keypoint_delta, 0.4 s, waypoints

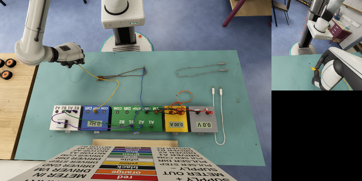R -378 694 408, -14 99 -2, 64 11 76, 0, tips 25 54 154, 26 78 157, 9 64 90, -14 61 80, -31 59 73. Base. Camera 774, -4 95 32, 100 5 0

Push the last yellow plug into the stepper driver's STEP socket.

R517476495534498460536499458t501510495i502490495m500500500r500501500l501500500 B500500500
